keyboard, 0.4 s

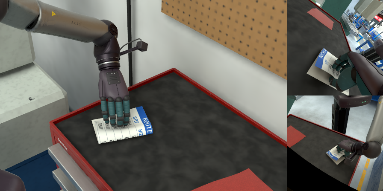R -54 703 826, 3 99 -13, 25 -13 -96, 26, tips 15 28 124, 21 69 125, 4 70 125, -13 67 122, -28 71 109. Camera 720, 1 60 80, 100 -1 0

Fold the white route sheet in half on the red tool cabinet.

> d1 r1 q1 z13 thumb -1 -5 0 ring 0 1 0
